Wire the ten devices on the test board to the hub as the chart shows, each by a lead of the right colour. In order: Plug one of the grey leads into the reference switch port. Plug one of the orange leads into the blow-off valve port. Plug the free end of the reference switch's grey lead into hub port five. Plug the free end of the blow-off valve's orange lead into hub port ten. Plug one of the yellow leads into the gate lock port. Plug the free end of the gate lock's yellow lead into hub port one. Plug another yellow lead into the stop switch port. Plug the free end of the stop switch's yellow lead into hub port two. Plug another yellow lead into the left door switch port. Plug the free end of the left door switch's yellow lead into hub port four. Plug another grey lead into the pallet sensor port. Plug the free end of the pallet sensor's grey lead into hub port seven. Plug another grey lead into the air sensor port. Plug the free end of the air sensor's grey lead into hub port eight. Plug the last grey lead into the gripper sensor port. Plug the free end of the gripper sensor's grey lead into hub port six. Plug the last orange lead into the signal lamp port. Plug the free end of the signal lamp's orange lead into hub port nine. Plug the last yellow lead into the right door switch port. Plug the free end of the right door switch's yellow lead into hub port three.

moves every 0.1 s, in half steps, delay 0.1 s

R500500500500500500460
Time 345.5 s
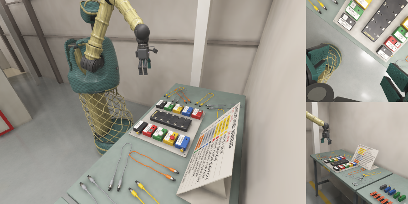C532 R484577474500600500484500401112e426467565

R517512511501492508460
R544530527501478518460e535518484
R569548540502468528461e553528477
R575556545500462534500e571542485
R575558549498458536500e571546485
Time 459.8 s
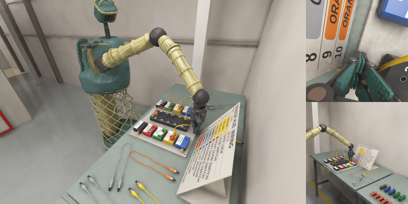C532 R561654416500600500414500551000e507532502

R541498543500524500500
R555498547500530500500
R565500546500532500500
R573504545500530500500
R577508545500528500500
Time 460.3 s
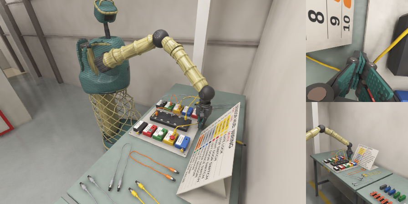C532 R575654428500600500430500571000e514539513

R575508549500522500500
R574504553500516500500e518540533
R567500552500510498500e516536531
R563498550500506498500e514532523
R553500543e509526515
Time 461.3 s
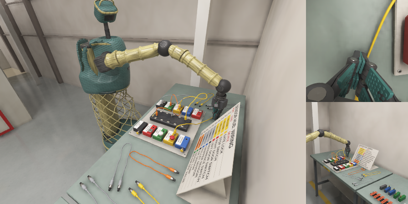C532 R603655448500600500443500582000e519552522

R479448485500516500500
R481434485500520500500
R487424489500524500500
R492430493500526500500
R498454496500516500500
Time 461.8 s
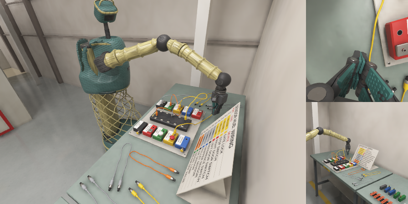C532 R599640445500600500458500591000e517541524

hold
hold
hold
R501494514505492488500
R502492528510484475510
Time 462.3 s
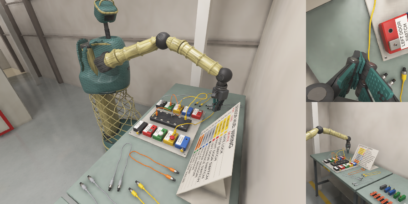C532 R599636444500600500462500593000e517541524

R500490534514478469500e476436494
R502492532518476467520
R504496530522474465500
R506500530526472464511
R508500530530470464500
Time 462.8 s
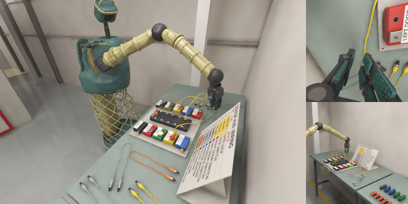C532 R600635453528594519443501582023e507523514

R510500529532470466510
R512504527532470468500
R514506529534470468511e476534401
R516508529534472472500
R516512527533474476500
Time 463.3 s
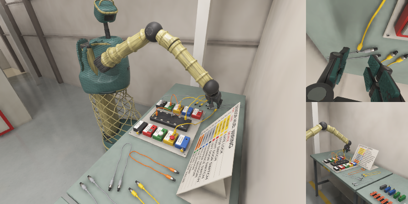C532 R603636460543575550424500565050e500524493

R518516525531478478500
R516520523525482482500
R509514515515490491500
hold
R498498502
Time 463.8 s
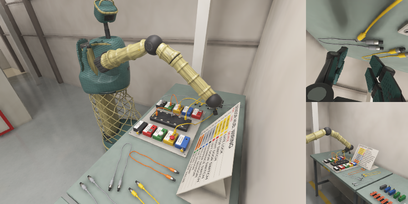C532 R607640466543554573414500551050e500540479

hold
hold
hold
hold
R498500502
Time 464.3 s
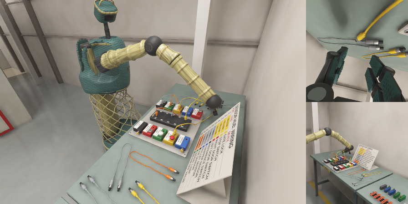C532 R607640466543553573414500551050e500540479

R500500502
hold
hold
hold
R509508511500504500479
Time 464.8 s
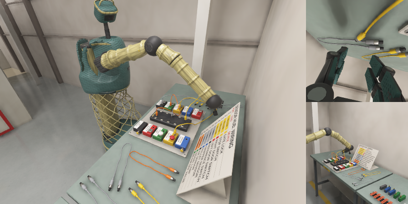C532 R607640466543553573414500551050e500541479

R515520521500508500500
R513534517500510500500
R505538508500508498500
R500538502e506520502
R500538500500502500500
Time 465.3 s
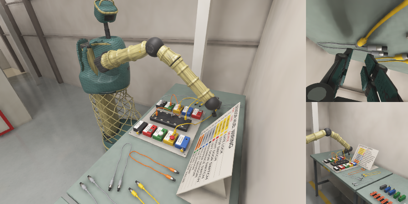C532 R609647469548553570417500556029e501543479

R500532502
R498520502
R498506500
hold
hold
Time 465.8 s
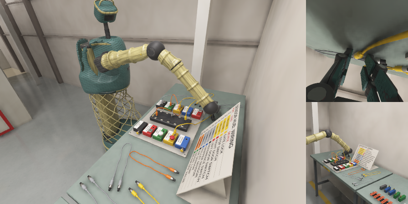C532 R609653469548553570417501556029e502548479

R500502500498500500490
R500502500498500500490
R500502500500500500490
R500502500500500500480
hold
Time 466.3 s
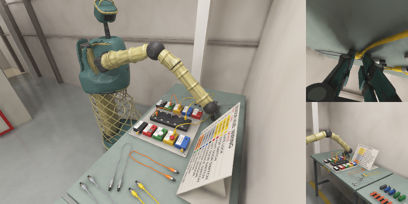C532 R609653468548553570417501556016e502548479

hold
hold
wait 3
R502478500496498502500
R504452500492492505500
R502420500486484507500
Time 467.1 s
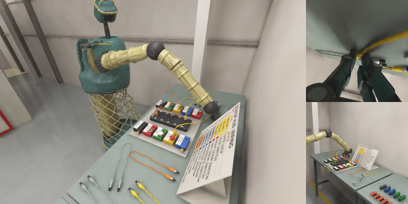C532 R609651468547555569417501556014e502545480

R498402500481476511500e509454544
R494394494477470514500e509456552
R490394493473468512500e509458548
R481396489471466512500e501456544
R471396488471464512500e501458544
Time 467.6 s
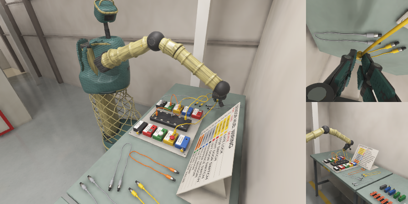C532 R608625466525572565406501534014e503532492

R465398488469462510500
R457402487466462508500
R451406483464460506500
R443412482462458506500
R437420480462458504500
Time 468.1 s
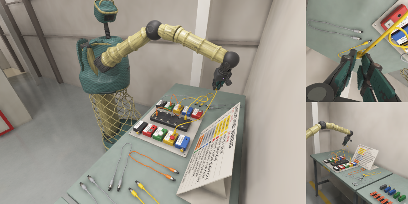C532 R598602463502588547400500504014e501520502

R430428478464458502500
R422438473464458500500e465422576
R416450469464458496500e457420581
R412466468464458494500
R406480466466458494500
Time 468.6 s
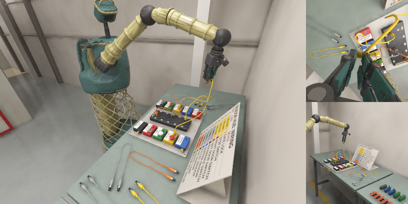C532 R577583455491599510407496464014e490494524

R403498462467458492500
R403516458467458490500
R409534458469458488500
R415548459473458486500
R423562459475458486500
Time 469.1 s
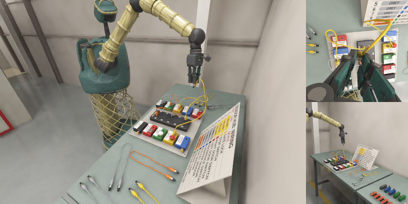C532 R552587444503598480426489433014e473478533

R431574458477460483500
R443582462481462483500
R454588465483464483500
R464594466485464483500
R472596468487464483500
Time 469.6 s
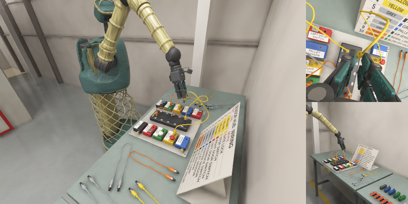C532 R537608433527591468452484414014e460473511

R484598473489464483500
R494594476491468483500
R503580482495478488500
R507560488497490492500
R508544495498496496500
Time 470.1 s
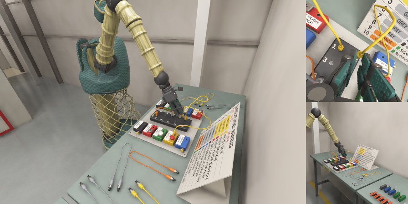C532 R535631426546584470473482406014e453484479

R502534500
R500518500
hold
hold
hold
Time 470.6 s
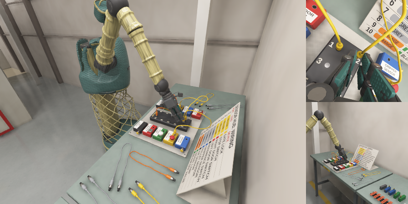C532 R536637425547583470474481405014e455487476

hold
hold
R500498502
hold
hold
hold
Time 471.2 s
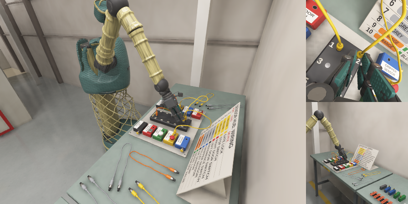C532 R536637425547583470474481405014e455487477

hold
hold
R498506502502500500500
R498510502504500498500
R500510502
R500508500
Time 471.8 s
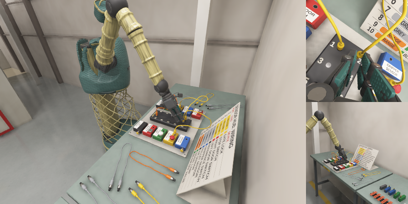C532 R535639426548583471473483405014e454488474

R500508502
R500510502
R500510500
R498512500
R500514500
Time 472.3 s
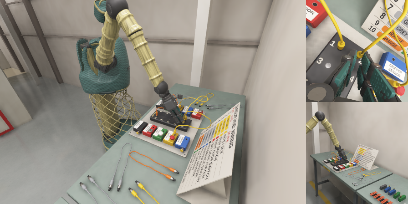C532 R536641426548583472474483405014e454490473

R500518500
R500518500
R498522500
R498524498
R498524496
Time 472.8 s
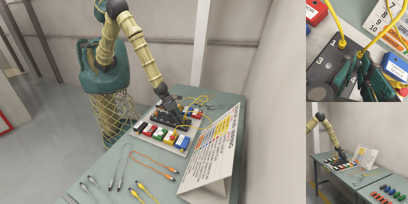C532 R536643426549582471473483405014e455491471

R500502500500500502500
R500502498500500504500
hold
hold
R500502500
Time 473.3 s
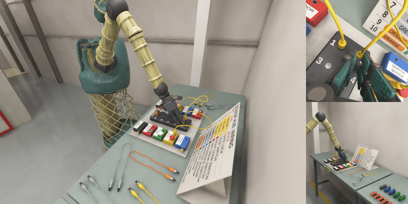C532 R536643426549582472474483405014e454492471

hold
R498502498
R498506498
R498508498500502504500
hold
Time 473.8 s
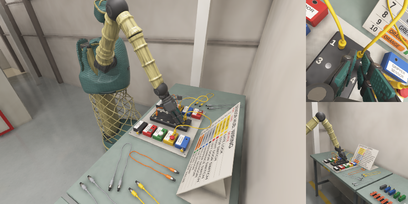C532 R536643426549583472474483405014e455491471

hold
R500500500500500500500
hold
hold
hold
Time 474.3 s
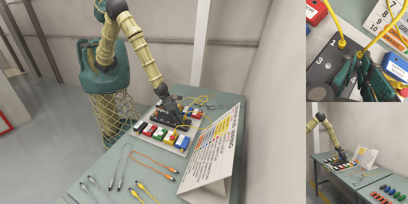C532 R536643426549583472473484405014e454491471

R500500500500500500511
hold
hold
hold
R498496502
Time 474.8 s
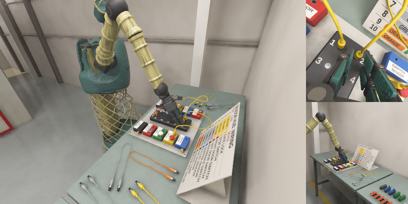C532 R536643426549583472474484405025e454491471

R483476509498500502500
R465448520
R454424529
R448412533500500502500
R450408531503496508500
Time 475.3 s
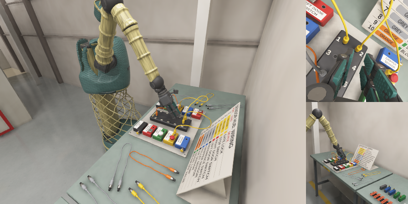C532 R527629431548583472474483405025e444479480

R456406529505492518500
R470402530508488526500
R484400533510486531500
R502400536510486535500
R521404539508484538500
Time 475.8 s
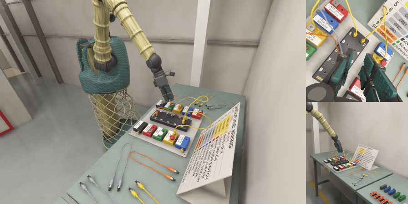C532 R519605439533592481486484402025e432466495

R539410544506482538500
R551416549506482538500
R559424550504482538500
R567434552502482538500e579518549
R578448555502480538500e591530546
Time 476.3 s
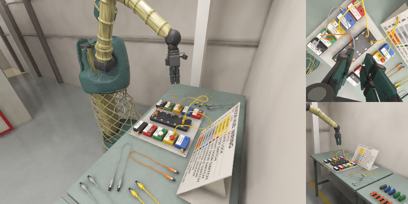C532 R533581452499599488508488401025e444464514

R584462559500480538500e599540540
R588480558498480536500e605550537
R590494558496480534500
R590512558496480534500
R590526556494480534500
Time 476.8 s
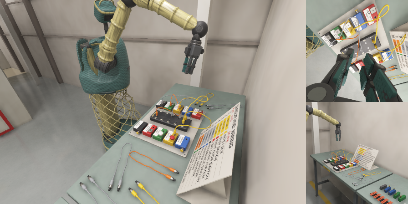C532 R555576467470594483529493405025e472478524

R586542555492480533500
R580554553492480533505
R573566549490480531500
R567574544488480531509
R561580542488480529500
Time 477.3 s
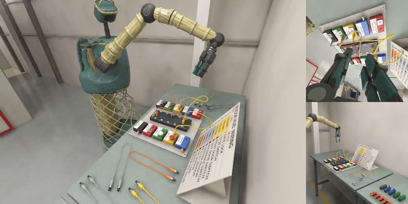C532 R576590480448579469547496412035e499504534

R555586539486480527505
R546592535486480527500
R540596533486480525505
R534598530483480523500
R528600524483480521505
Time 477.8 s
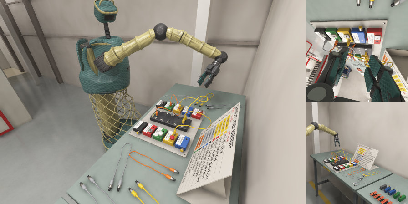C532 R589615489438560449563499422045e516534543

R521600521483480521500
R515600515483482519500
R509588511489488513500
R502568506494494504500
R500536502
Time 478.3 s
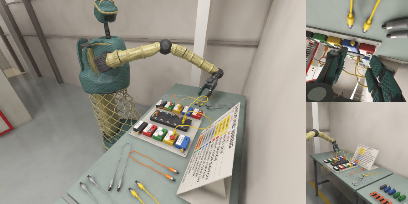C532 R593638493438545436572500430050e522558549

R498514502500498500500
hold
hold
R502526502500500498476
R502552504
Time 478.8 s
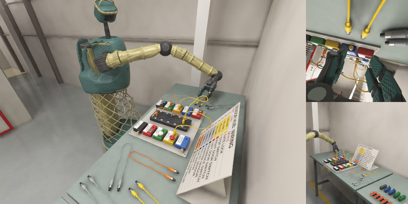C532 R592641493438545435572500431050e523559549

R502558502
R500544500
R498530500
R498520500
R500510500
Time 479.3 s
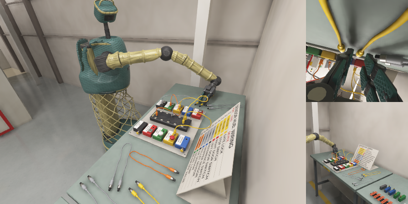C532 R593653493438545435572499431026e524569548

R500504500
hold
R500502500500498500490
R500502500500498500490
R500502500500500500490
